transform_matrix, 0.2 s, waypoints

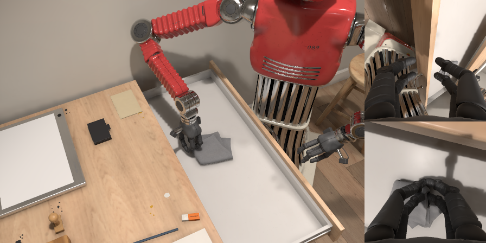R 381 -306 566, 14 9 -99, -49 -86 -15, 0, tips 18 -2 147, 18 7 148, -18 10 146, -18 -6 146. L 327 137 637, 15 -56 -81, 60 -60 53, 39, tips 19 27 146, 18 -27 146, -18 -28 146, -18 28 146. Camera 1215 30 1793, -59 -26 -76, -35 93 -4
right matrix: 0.863 -0.486 0.136 0.381 -0.499 -0.862 0.091 -0.306 0.073 -0.146 -0.987 0.566; gripper: 0.000; thumb: 0.018 -0.002 0.147; index: 0.018 0.007 0.148; middle: -0.018 0.010 0.146; ring: -0.018 -0.006 0.146
left matrix: 0.788 0.596 0.154 0.327 0.565 -0.602 -0.564 0.137 -0.243 0.532 -0.811 0.637; gripper: 0.039; thumb: 0.019 0.027 0.146; index: 0.018 -0.027 0.146; middle: -0.018 -0.028 0.146; ring: -0.018 0.028 0.146

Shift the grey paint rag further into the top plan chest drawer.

right matrix: 0.849 -0.514 0.125 0.388 -0.524 -0.849 0.064 -0.301 0.073 -0.120 -0.990 0.588; thumb: 0.018 0.026 0.128; index: 0.018 -0.035 0.117; middle: -0.018 -0.029 0.119; ring: -0.018 0.032 0.118
left middle: -0.018 -0.029 0.146
